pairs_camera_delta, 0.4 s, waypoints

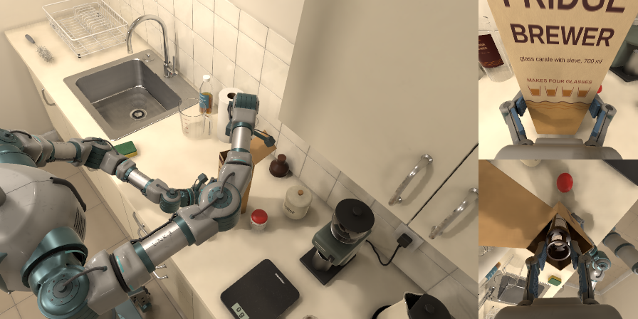R -4 -11 1156, -10 64 77, -38 69 -62, 40. L -39 114 1291, 88 -11 46, 39 72 -57, 88. Base. Camera 1173, 8 -65 -76

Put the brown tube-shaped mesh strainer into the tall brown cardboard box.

R: position x=-5 y=+38 z=+44 grip=-10 | L: position x=+1 y=+1 z=+1 rotation rx=+0.0 ry=+0.3 rz=-0.2 grip=-4 | base forward=+0 left=+0 turn_left=+0.0
